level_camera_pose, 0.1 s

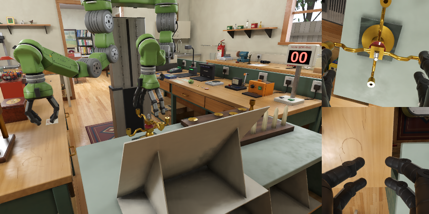R -461 291 712, 0 100 0, 89 0 45, 29, tips 18 -23 147, 18 22 147, -18 22 147, -18 -22 147. L -59 281 792, -4 100 4, 67 6 -74, 126, tips 19 74 146, 18 -73 147, -18 -73 147, -18 74 147. Base. Camera 1321, -1 33 94, 100 2 0
R385573428500600500589500545029t500500500i500500500m500500500r500500500 L485570448496600504567506426126t500500500i500500500m500500500r500500500 B500500500

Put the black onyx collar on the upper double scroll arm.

R385573428500600500589500545030t500500499 L487570449495600503572506430122t500489500i500505500m500505500r500495500
